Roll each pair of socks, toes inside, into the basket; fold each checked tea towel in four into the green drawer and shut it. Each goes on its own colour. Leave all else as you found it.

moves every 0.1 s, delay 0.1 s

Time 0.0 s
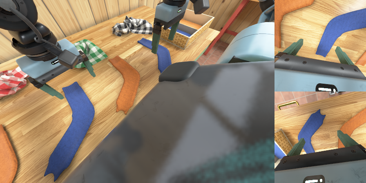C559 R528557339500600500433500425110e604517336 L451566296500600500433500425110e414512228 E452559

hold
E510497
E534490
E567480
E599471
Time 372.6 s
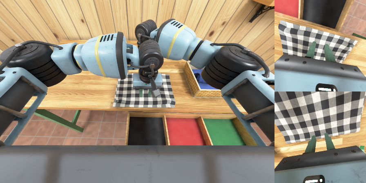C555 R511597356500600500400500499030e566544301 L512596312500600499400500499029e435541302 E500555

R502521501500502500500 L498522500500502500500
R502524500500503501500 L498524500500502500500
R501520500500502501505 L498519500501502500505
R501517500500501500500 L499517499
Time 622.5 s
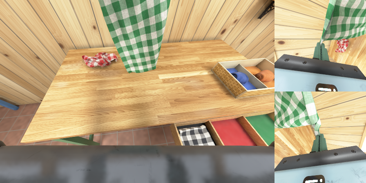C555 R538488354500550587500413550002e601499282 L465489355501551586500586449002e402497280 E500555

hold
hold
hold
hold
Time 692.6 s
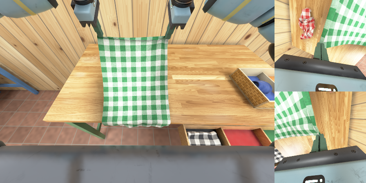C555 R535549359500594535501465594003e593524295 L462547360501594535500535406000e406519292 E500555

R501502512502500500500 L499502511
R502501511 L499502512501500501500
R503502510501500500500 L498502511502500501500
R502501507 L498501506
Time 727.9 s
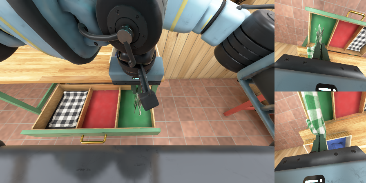C555 R502564345499600504400499500002e564526301 L502563295500599517400500501004e426517298 E500555

B499489499
B499490500
B499492500
B499494500
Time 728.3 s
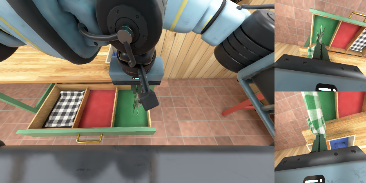C555 R502564345499600504400499500002e564526301 L502563295500599517400500501004e426517298 E500555

B499496500
hold
hold
hold
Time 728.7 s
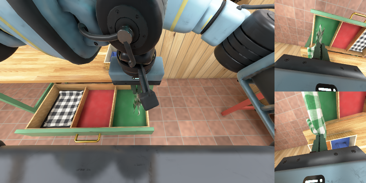C555 R502564345499600504400499500002e564526301 L502563295500599517400500501004e426517298 E500555

hold
hold
hold
hold
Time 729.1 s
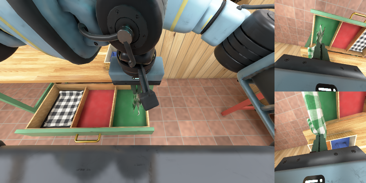C555 R502564345499600504400499500002e564526301 L502563295500599517400500501004e426517298 E500555

hold
hold
hold
hold
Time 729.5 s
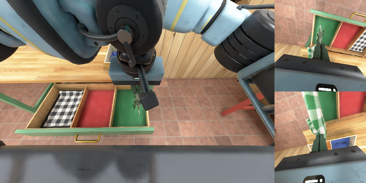C555 R502564345499600504400499500002e564526301 L502563295500599517400500501004e426517298 E500555

hold
hold
hold
hold
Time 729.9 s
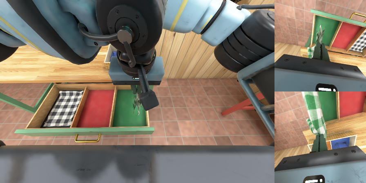C555 R502564345499600504400499500002e564526301 L502563295500599517400500501004e426517298 E500555

hold
R508506500 L509505500
R517512499 L518510500499500500500
R521515499 L522513500498499500500
R521513498500499500500 L522513500
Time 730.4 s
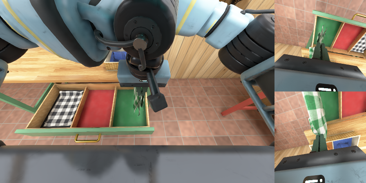C555 R507567345499600504400499500002e568528301 L507566295500599516400500500004e430518298 E500555

R519512498 L521513500
R519512499 L522513500499500500500
R520513500499500500500 L523514500
R520513500 L522515500499499500500
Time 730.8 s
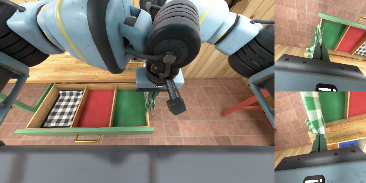C555 R516573345499600504400499499002e578532300 L516572295500599514400500500004e439521300 E500555

R519513499 L520515499499499500500
R517514498 L517514498
R513517499500499500500 L512517497499500499500
R509520500 L508520497
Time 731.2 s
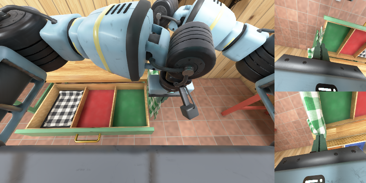C555 R523579344499600504400499499002e585535299 L524578294499599513400500499004e448525300 E500555

R504522500 L504522499
R501523500 L501523500
R499524501 L499524500
R499524501 L498525501
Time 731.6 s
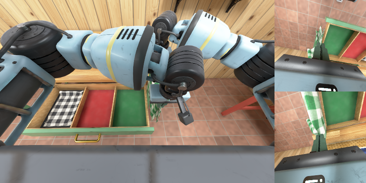C555 R525588344499600504400499498002e588540298 L526588294500599512400500499004e450530300 E500555

R499524501 L497524501
R497522501 L496522500
R493520500501500500500 L494520499
R489518500502500500500 L490518499
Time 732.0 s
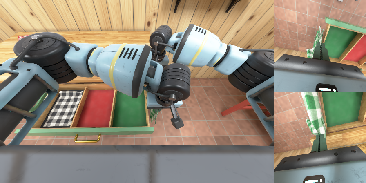C555 R524599345499600504400499498002e587546298 L525598294500599512400500499004e449536301 E500555

R485516499502500500500 L486516499e489504501
R482515499503500500500 L483515499
R480514499 L481514498
R480514499502500500500 L480514498
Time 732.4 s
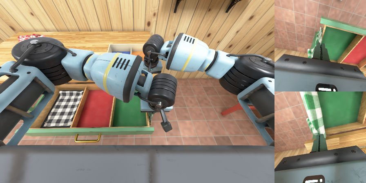C555 R517606344499600507400499498002e583549299 L518606294500599513400500499004e444539302 E500555

R480514499503500500500 L479513498
R479514498503500500500 L479513498
R479514498502500500500 L480513498
R480515498503500500500 L480514498
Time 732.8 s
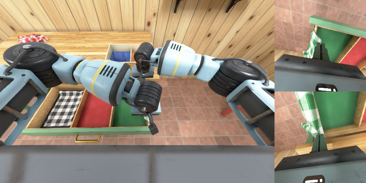C555 R508612344500599510400500498002e576552300 L509612293500599513400500499004e436542302 E500555

R481516498503500501500 L480516499
R481516499503500501500 L481518499
R482518499503500500500 L483518500
R483518499503500500500 L484518500
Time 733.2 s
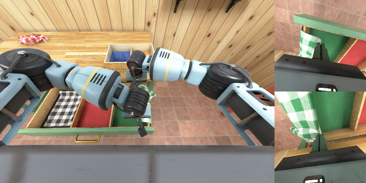C555 R500619343499599514400499498002e569556300 L501619292500599512400500499004e428546301 E500555

R484518500503500500500 L484518500
R484517500503500500500 L483518500
R483515500503500500500 L481516500
R481513500503500501500 L479513499
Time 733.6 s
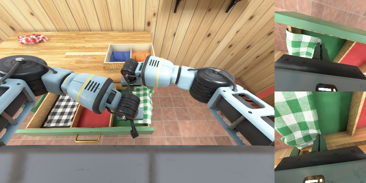C555 R493627343500598519400500498002e562560299 L494627292500599512400500499004e421550299 E500555

R479511500 L478510499
R478509500501500500500 L477509500
R477508499 L476508499
R478507498 L478507498
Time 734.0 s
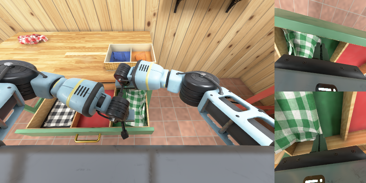C555 R483631343499598521400499498002e553562298 L484631292500599512400500499004e412552297 E500555

R486504498 L487504498e490498497
Le498497500
L500500500
R501499501
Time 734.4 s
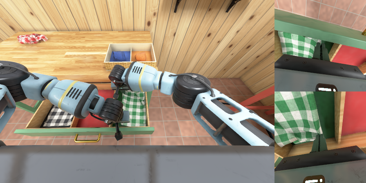C555 R478632342499598521400500498002e546563296 L479632291500599512400500499004e407551295 E500555

hold
hold
R500500501
hold
hold
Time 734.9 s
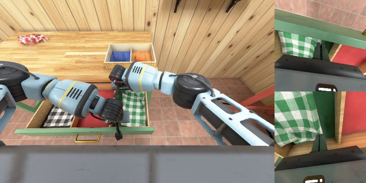C555 R479633343499598521400499498002e546563296 L479632291500599512400500499004e407551295 E500555

hold
R496502499 L497502499
R493504499 L493505498
R491506498 L491506498500500501500
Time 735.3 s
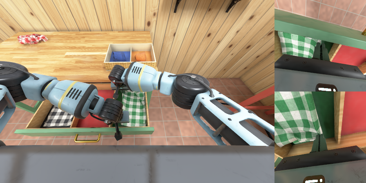C555 R477633342499598521400499498002e545563296 L478633291500599512400500499004e407551294 E500555

R490506498 L491506498
R491506499 L492506498
R492506499 L492506497
R493506499500501500500 L493507498
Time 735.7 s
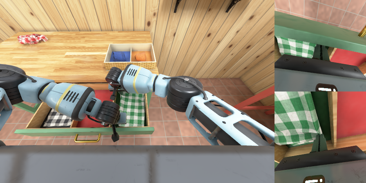C555 R474636342499598521400499498002e540565294 L475635290499599513400500499004e404552293 E500555

R493506499 L494507499
R495504500 L496505500
R498501500
hold
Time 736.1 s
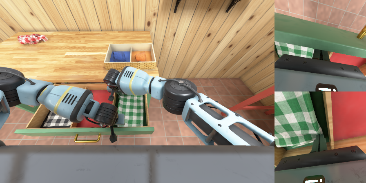C555 R471638341499598521400499499002e536566292 L473638290500599513400500499004e402554292 E500555

L500500500
hold
R500500500500500500505 L500500500499500500514
R500501500 L500501500499500500503
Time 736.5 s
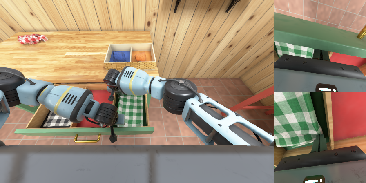C555 R471638341499598521400499499002e536566292 L473638290499599512400500499006e402553292 E500555

R500502500500500500506 L500501501500500500496
hold
hold
hold
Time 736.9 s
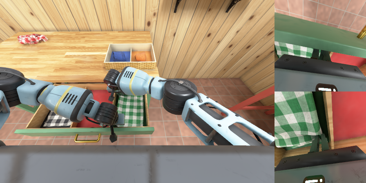C555 R471638341499598521400499499009e536566292 L472638290499599512400500499009e402554292 E500555

R500500500500500500505 L501499500500500500505
R500497500 L500496500
R500492500 L499492501
R500482499 L499484501
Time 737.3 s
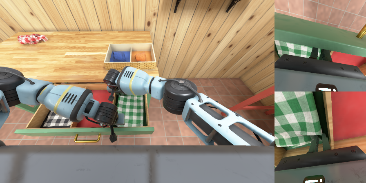C555 R471637341499598521400499499014e536566292 L472637290499599512400500499014e402553292 E500555

R501474497 L498477502
R503468496499501500500 L497471502500498500500
R505465496499502500505 L497467502500497500505
R506464495498503500500 L497466501500496500500e493476498
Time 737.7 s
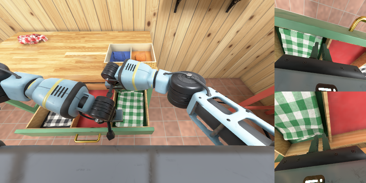C555 R472625340499598520400499500014e540560295 L472626291499599512400500497014e399547291 E500555

R507464494498504500500 L497466501500495499500
R507464494498504501500 L497467502500495499500
R509464495497504501503 L496468502499495500503
R514467496497505500500 L495470504499494500500
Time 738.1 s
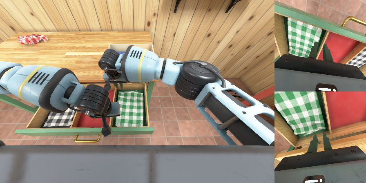C555 R475610338499598518400498505022e546553298 L470612292500599512401501490022e396538290 E500555

R519471496498507501500 L493474505500493499500
R524477496499510501500 L491479507500491499500
R529481495499512502500 L491483508500489499500
R532484494499513502500 L490485509500488498500e490490491
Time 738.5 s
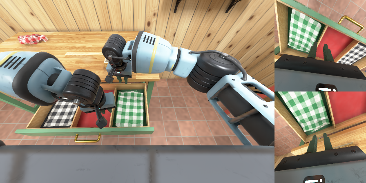C555 R484598336500599516402497518022e555547301 L467601294500599512403502478022e392532287 E500555

R535485493499513502500 L490486510501487498500
R535485493499513501500 L489486509501487499500
R535485495500513501500 L489485508500487499500
R534485496500513502500 L489485508500488499500
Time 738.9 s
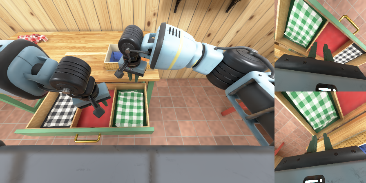C555 R499591333500599515407494537022e570545301 L462594298500599513409505460022e387528283 E500555

R534484496499513502506 L490484509500488498506
R534484496499513502500 L490484509500488498500
R535486496499512502500 L489485509500487499500
R535486495499512501500 L490485510501488499500
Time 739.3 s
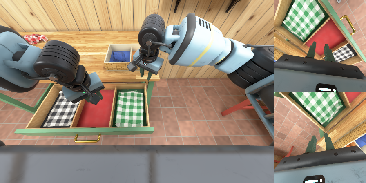C555 R514584331499599515416491554028e585543299 L458587302500599512418507443028e383526278 E500555

R536486495499513501500 L490486510501488499500
R535485494500513502500 L489487509500488499500
R532486494500512502500 L490488508500488499500e495493493
R520491496499508501500e517493492 L494492505500493499500
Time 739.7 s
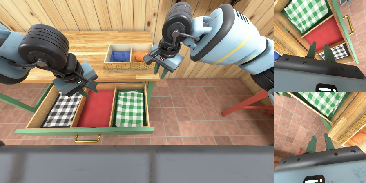C555 R530577329499599515429489569028e599541295 L453581306499599513430509429028e380524275 E500555

R507497499
L499500501500500500500
hold
hold
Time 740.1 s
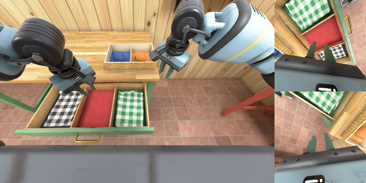C555 R533576328499599514432489573028e603539292 L452580307500599513433509426028e379523274 E500555

hold
L501500500
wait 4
B500501500
B500504500
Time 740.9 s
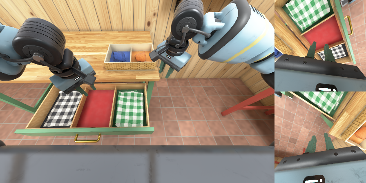C555 R533576328500599514432489572028e603539293 L452580307499599513433509426028e379523274 E500555

B501506500
L499501500 B501507500
B501509500
B501511500
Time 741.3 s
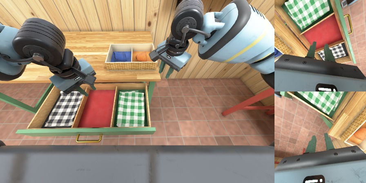C555 R533576328500599514432489572028e603539293 L452580307499599513433509426028e380523274 E500555

B501513500
B502515500
B502517500
L500500500 B502518500
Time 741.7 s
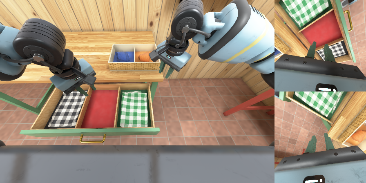C555 R533576328500599514432489572028e603539293 L452580307499599513433509426028e379523274 E500555

B502519500
B502521500
B503523500
B503525500
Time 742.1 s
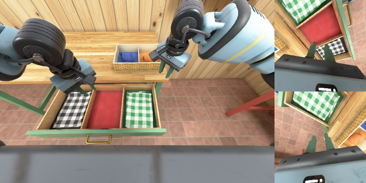C555 R533576328500599514432489572028e603539293 L452580307499599513433509426028e379523274 E500555

B503526500
B503527500
B503528500
B503530500
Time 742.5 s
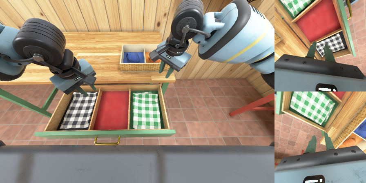C555 R533576328500599514432489572028e603539293 L452580307499599513433509426028e379523274 E500555

B503531500
B504533500
B504534500
B504535500
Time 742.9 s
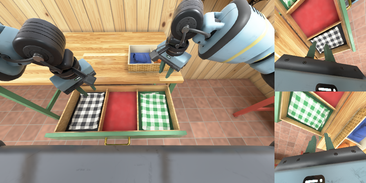C555 R533576328500599514432489572028e603539293 L452580307499599513433509426028e379523274 E500555

B504535500
B504536500
B504537500
B504538500
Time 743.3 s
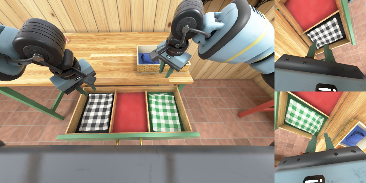C555 R533576328500599514432489572028e603539293 L452580307499599513433509426028e379523274 E500555

B504539500
B504540500
B504540500
B505540500
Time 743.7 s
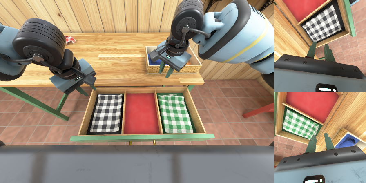C555 R533576328500599514432489572028e603539293 L452580307499599513433509426028e379523274 E500555

B505540500
B504541500
B504541500
B505541500
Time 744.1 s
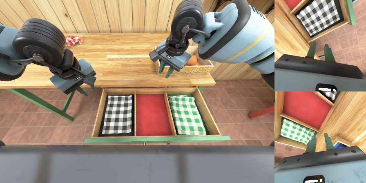C555 R533576328500599514432490572028e603539292 L452580307499599513433509426028e379523274 E500555

B505541500
B504540500
B504540500
B504540500
